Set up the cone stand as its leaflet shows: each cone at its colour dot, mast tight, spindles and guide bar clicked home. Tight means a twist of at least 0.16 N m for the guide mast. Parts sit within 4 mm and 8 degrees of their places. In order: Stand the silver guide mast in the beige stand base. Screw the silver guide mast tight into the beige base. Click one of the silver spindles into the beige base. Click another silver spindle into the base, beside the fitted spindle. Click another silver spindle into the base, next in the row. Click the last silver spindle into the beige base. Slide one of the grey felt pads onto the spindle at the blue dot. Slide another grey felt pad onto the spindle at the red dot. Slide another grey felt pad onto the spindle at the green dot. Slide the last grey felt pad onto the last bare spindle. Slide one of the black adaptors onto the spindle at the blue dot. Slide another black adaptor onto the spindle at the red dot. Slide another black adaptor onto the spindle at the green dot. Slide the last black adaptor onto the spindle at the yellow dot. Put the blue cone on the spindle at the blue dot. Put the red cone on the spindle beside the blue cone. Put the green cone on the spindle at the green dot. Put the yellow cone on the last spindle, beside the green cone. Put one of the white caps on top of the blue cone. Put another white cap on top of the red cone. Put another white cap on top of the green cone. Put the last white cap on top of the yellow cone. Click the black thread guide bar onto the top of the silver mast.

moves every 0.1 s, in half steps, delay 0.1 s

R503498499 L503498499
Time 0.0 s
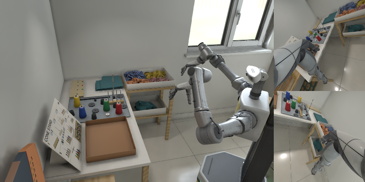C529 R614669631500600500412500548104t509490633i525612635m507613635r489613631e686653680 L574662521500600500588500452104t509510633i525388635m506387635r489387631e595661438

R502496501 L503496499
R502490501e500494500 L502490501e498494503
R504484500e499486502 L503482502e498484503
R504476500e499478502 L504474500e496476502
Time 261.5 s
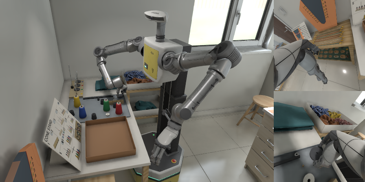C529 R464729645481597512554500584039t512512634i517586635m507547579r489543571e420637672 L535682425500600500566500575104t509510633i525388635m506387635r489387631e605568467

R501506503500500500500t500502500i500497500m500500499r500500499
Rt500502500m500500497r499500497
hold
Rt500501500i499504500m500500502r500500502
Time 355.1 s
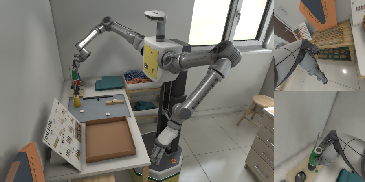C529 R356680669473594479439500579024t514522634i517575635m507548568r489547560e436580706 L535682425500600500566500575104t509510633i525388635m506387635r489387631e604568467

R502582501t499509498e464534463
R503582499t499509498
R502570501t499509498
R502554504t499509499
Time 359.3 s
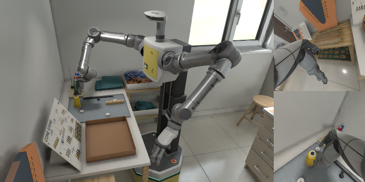C529 R381698603473594479439500579037t513514634i516588635m507547580r489543571e413593656 L535682425500600500566500575104t509510633i525388635m506387635r489387631e605568468

R500498504
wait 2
R501500503
hold
R499502502
R494518499e497512482
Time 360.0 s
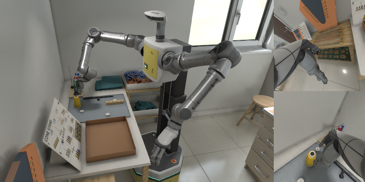C529 R381698604473594479439500579037t513514634i516588635m507547580r489543571e413593656 L535682425500600500566500575104t509510633i525388635m506387635r489387631e605568468

R489538495
R488546493
R488546493
R489540495
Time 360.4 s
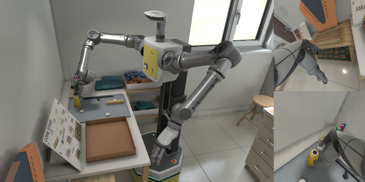C529 R378705602473594479439500579037t513514634i516588635m507547580r489543571e413598652 L535682425500600500566500575104t509510633i525388635m506387635r489387631e605568468

R490530496
R496514500
R500502500
hold
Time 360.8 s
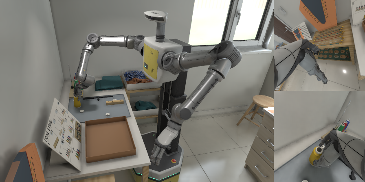C529 R376712601473594479439500579037t513514634i516588635m507547580r489543571e412604649 L535682425500600500566500575104t509510633i525388635m506387635r489387631e605568468

hold
Ri500498500
Rt501503500i500495500
Rt501507500i500491500
Rt502510500i500490500
Rt501509500i500495500
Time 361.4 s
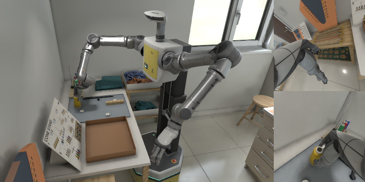C529 R376712601473594479439500579034t513515634i516584635m507547580r489543571e412604649 L535682425500600500566500575104t509510633i525388635m506387635r489387631e605568468

Rt499498500i500499500
Rt499499500i500495499m500500499r500500499
Rt500505499i501490498m500500496r500500497
Rt500510498i501488497
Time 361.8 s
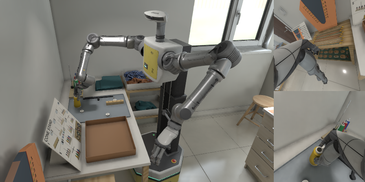C529 R376712601473594479439500579026t514521634i516579635m507547580r489543571e412604649 L535682425500600500566500575104t509510633i525388635m506387635r489387631e605568468

Rt500509498m500500497r500500497
Rt500512498i501488498m500500497r500500497
Rt500512498m500500497r500500497
Rt501512498m500500497r500500497
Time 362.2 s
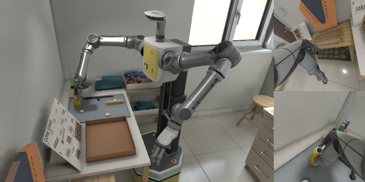C529 R376712601473594479439500579023t514521634i516574634m507547576r489543568e412604649 L535682425500600500566500575104t509510633i525388635m506387635r489387631e605568468

R502496504t501511499m500500497r500501497
R502476504t500510499i501490498m500500497r500501497
R500452507t500510499i501491498m500500497r500501497
R491438530t500509498m500500497r500501498
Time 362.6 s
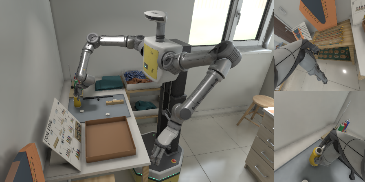C529 R376711601473594479439500579023t514521634i516574635m507547572r489544564e412602650 L535682425500600500566500575104t509510633i525388635m506387635r489387631e605568468

R484432556t500509498i501492498m500501498r500501498
R480430570t500509498m500501498r500502499
R477430575t500509499
R477430575t500509499
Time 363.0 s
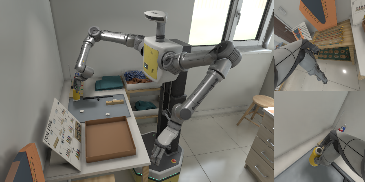C529 R373696611473594479439500579024t514521634i516574635m507548568r489545561e415591662 L535682425500600500566500575104t509510633i525388635m506387635r489387631e605568468

R477430575t500508499e529450570
R477430575t500509499i501493499
R478430573t500509499
R477430575t500508499
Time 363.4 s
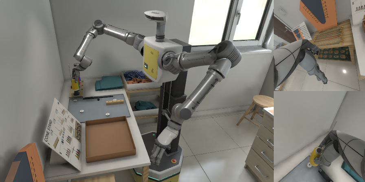C529 R368681627473594479439500579024t514521634i516574635m507548568r489546561e421580679 L535682425500600500566500575104t509510633i525388635m506387635r489387631e605568467

R477434575t500508498i502492498
R479458572t500507498
R481484564t499507498
R489514540t500508499
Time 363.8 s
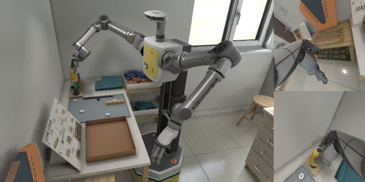C529 R362668643473594479439500579024t514522634i517575635m507548568r489546561e431575695 L535682425500600500566500575104t509510633i525388635m506387635r489387631e604568467

R496532514t500508499i500493499
R501522503t500508499
R502506501t500508499
Rt500508499
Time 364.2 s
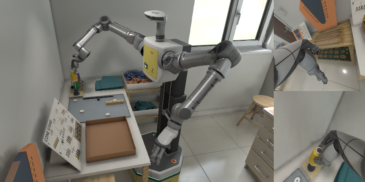C529 R361672648473594479439500579024t514521634i516575635m507548568r489546561e431577697 L534682425500600500566500575104t509510633i525388635m506387635r489387631e604568467

Rt500508499
Rt500508499i501492498
R502498501t500508499
Rt500508499
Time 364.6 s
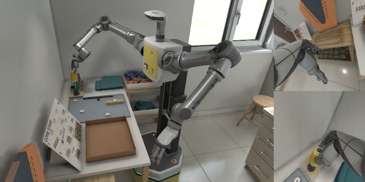C529 R361672648473594479439500579024t514522634i516575635m507548568r489546561e431577697 L535682425500600500566500575104t509510633i525388635m506387635r489387631e604568467

Rt500508499
Rt500508499
Rt500509499
Rt500509499
R502498501t500509499
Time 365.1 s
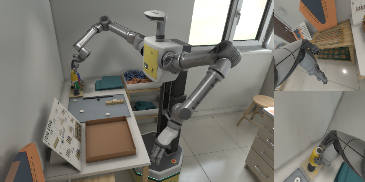C529 R361672648473594479439500579024t514521634i516574635m507548568r489546561e431577697 L535682425500600500566500575104t509510633i525388635m506387635r489387631e604568467

Rt500508499
Rt500508499
Rt500508499
Rt500508499
R502506501t500508499e495498490
R501520503t500509499
R500536504t500509499
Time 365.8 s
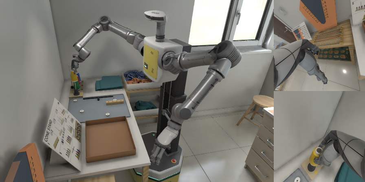C529 R361673648473594479439500579024t514521634i516574635m507548568r489546561e431577696 L535682425500600500566500575104t509510633i525388635m506387635r489387631e605568467

R501550503t500508499
R502564501t500508499
R501576503t500508498
R502580501t500508498
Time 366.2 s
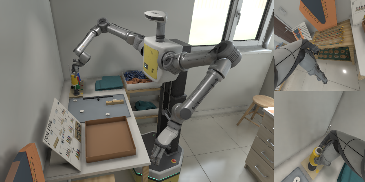C529 R360684648473594479439500579024t514521634i516574635m507548568r489546561e427582693 L535682425500600500566500575104t509510633i525388635m506387635r489387631e605568468

R503580502t500508499e473544467
R502568504t500508499
R503552502t500508499
R503532502t500509499
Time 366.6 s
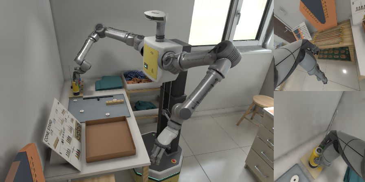C529 R360702648473594479439500579024t514521634i516574635m507548568r489546561e422591687 L534682425500600500566500575104t509510633i525388635m506387635r489387631e604568467

R502512501t500509499
Rt500508499
Rt500508499
R502498501t500508499
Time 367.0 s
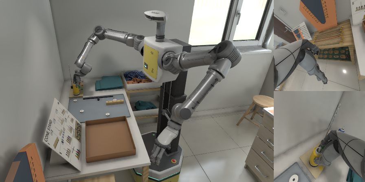C529 R361706648473594479439500579024t514521634i516574635m507548568r489546561e421594685 L535682425500600500566500575104t509510633i525388635m506387635r489387631e605568467

Rt500504499i501496499
R502496501t500501500i500500501
Rt500499500i500501500
R501494503
R501480503t500499500i500500499
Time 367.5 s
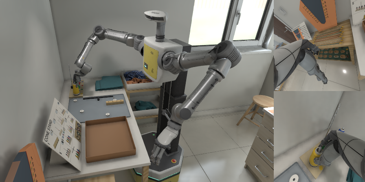C529 R361706648473594479439500579026t514520634i516576636m507548568r489546561e421594685 L535682425500600500566500575104t509510633i525388635m506387635r489387631e605568467

R502456501t500499500i500501500
R503436495501496498500t499495500i500505500m500500501
R504422486504490498500t499493500i500510501m500499506r500498505
R506438475508482495500i500510500r500499506
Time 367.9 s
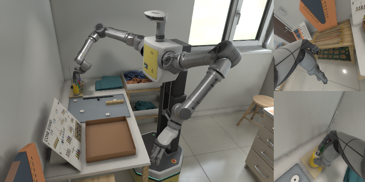C529 R361698647473594479438500579028t513519634i516577635m507548568r489546561e423589688 L535682425500600500566500575104t509510633i525388635m506387635r489387631e605568467

R508480465510474492500t500498500m500500506r500499506e496482481
R506514457511470490500m500500506r500499506
R505530454512468491500m500500506
R508534458511468493500r500499503
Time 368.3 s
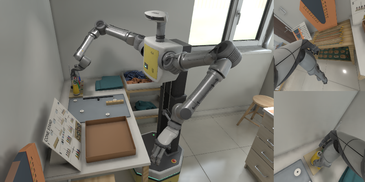C529 R362692640482597482425498566037t513514634i516587635m507547576r489545568e423584686 L535682425500600500566500575104t509510633i525388635m506387635r489387631e605568467

R509534459510470492500
R510534457510470492500
R509536456511470493500r500500501
R507546459511472493500
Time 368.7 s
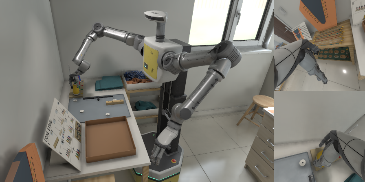C529 R364700630492599488411498546037t513514634i516587635m507547580r489544571e419588678 L535682425500600500566500575104t509510633i525388635m506387635r489387631e605568468

R505562465509478494500
R505564477504486498500e484540457
R502552489500494500500
R501532498500498500500
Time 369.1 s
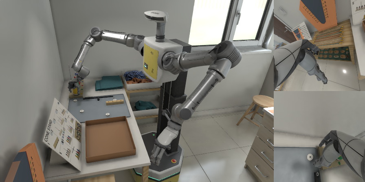C529 R365712622498600494405500530037t513514634i516587635m507547580r489544572e415595668 L535682425500600500566500575104t509510633i525388635m506387635r489387631e605568468

R503512502
hold
R501498503
hold
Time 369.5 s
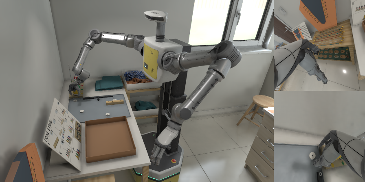C529 R365717622498600494404500530037t513514634i516587635m507547580r489544572e414598666 L535682425500600500566500575104t509510633i525388635m506387635r489387631e605568468

hold
hold
R501518503t500501500i500496500
R499538502t501503500i500495500
R497546501i500495500
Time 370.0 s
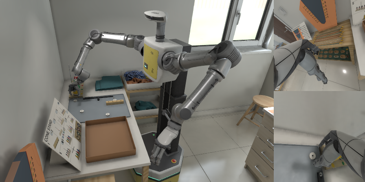C529 R365718622498600494404500530037t513514634i516587635m507547580r489544572e414600666 L535682425500600500566500575104t509510633i525388635m506387635r489387631e605568468

R497544501i500496500
R501538503t500502500i500498500
R502530501t501503500
R502518501t501503500
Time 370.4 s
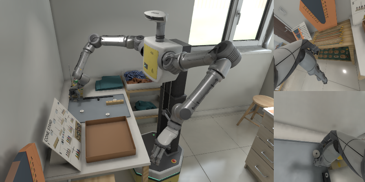C529 R365728621498600494404500530031t513517634i516581635m507547580r489544572e413608663 L534682425500600500566500575104t509510633i525388635m506387635r489387631e605568468

Ri500496500r500500499
Rt500506499i500492499m500500497r500500497
Rt501508499i501491499
Rt500501500i500500501m500500501r500500501
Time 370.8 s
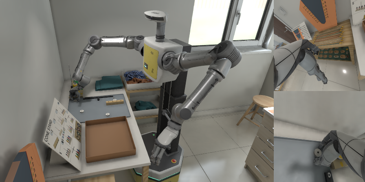C529 R365730621498600494405500530026t514521634i516577635m507547579r489544570e413610662 L535682425500600500566500575104t509510633i525388635m506387635r489387631e605568468

Rt500501501i500500501
Rt500502501i499498501
Rt501504500
Rt500502500i500498500
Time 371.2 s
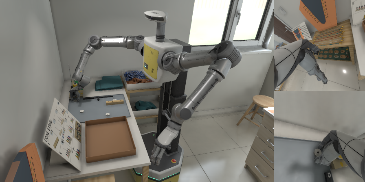C529 R365730621498600494405500530019t514525634i516574636m507547580r489544571e413610662 L535682425500600500566500575104t509510633i525388635m506387635r489387631e605568468

Rt501507499i501493499m500500499r500500499
Rt501510498i501490497m500500496r500500497
Rt501509498
Rt501508498i501492498m500500497r500500497
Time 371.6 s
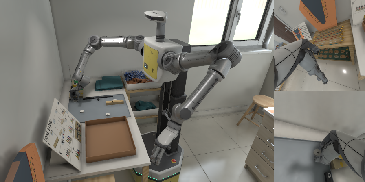C529 R365730621498600494405500530014t515529634i516570635m507547577r489544569e413610662 L535682425500600500566500575104t509510633i525388635m506387635r489387631e605568468

Rt500507499i501493499m500500497r500500497
Rt500508498i501492498m500500497r500500497
R502496501t500508498i501492498m500500497r500500497
R502476501t500507499i501493499m500500497r500501497
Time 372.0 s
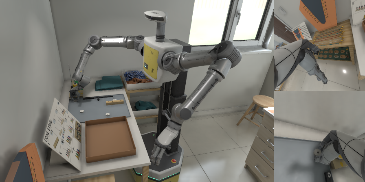C529 R365730621498600494405500530014t515528634i516570635m507547574r489544566e413610662 L535682425500600500566500575104t509510633i525388635m506387635r489387631e605568468

R501452503t500506499i500494499m500500497
R501428503t500506499i500495499
R501410503t500506499m499500500
R501400503498500499500t500505499e511426524
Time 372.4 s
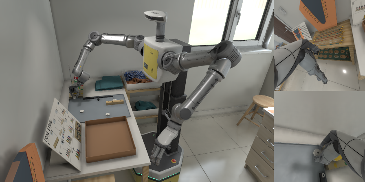C529 R364718621498600494405499530015t515528634i516570636m507547571r489545563e414602665 L535682425500600500566500575104t509510633i525388635m506387635r489387631e605568468

R502398504t500505499r500500501
R503398514t500505499i501495499m500500501
R504404531t500505499m500500502
R508426559t500505499r500500501
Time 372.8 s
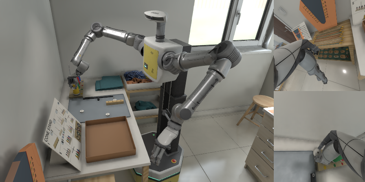C529 R365696623497600493405500530015t515528634i516571636m507547571r489545564e418586673 L535682425500600500566500575104t509510633i525388635m506387635r489387631e605568468

R513452586
R514478598
R514494603e543506586
R510500605
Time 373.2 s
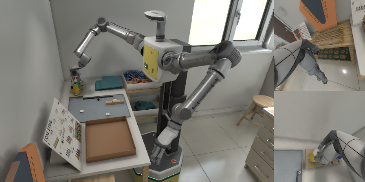C529 R367687638498600493404500530015t515528634i517571636m507547573r489545565e426578689 L535682425500600500566500575104t509510633i525388635m506387635r489387631e605568468

R506500607
R497500604
R486500602e541514556
R473500601
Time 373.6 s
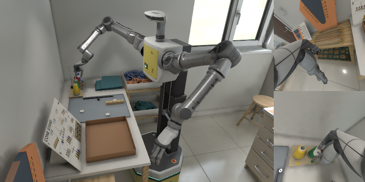C529 R367688664498600493404500529015t515528634i517571636m507547573r489545565e437580706 L535682425500600500566500575104t509510633i525388635m506387635r489387631e605568467

R464500600t500505499
R460498595t500505499
R456498593t500505499
R456500593t500505499e506524513
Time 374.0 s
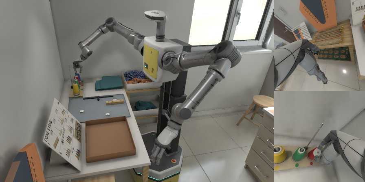C529 R359688685499600493404501530015t515528634i517571636m507547573r489545565e443582714 L535682425500600500566500575104t509510633i525388635m506387635r489387631e604568467

R458498594
R461498589
R463500578
R475512555
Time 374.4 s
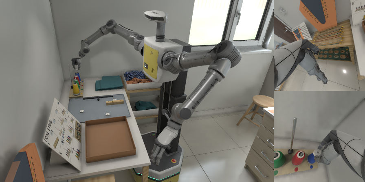C529 R349688705499600493404501530015t515528634i517571636m507547573r489545565e444588717 L534682425500600500566500575104t509510633i525388635m506387635r489387631e604568467

R486520529
R495514511
hold
hold
